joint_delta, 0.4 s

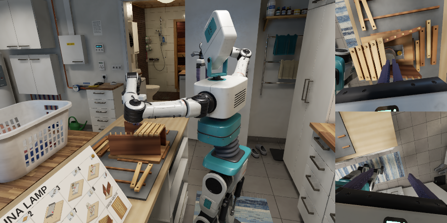R joints -7 122 33 103 -52 103 -150, 349 -368 322, 0 0 -100, 0 -100 0, 128. L joints 98 62 -78 109 -80 107 -19, 414 307 190, 0 0 -100, 92 38 0, 9. Torso joints 408. Base. Camera -419 1098 647, 57 -75 -33, -80 -60 -3

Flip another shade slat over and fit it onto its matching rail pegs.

L509505507499508513496505 B500500500
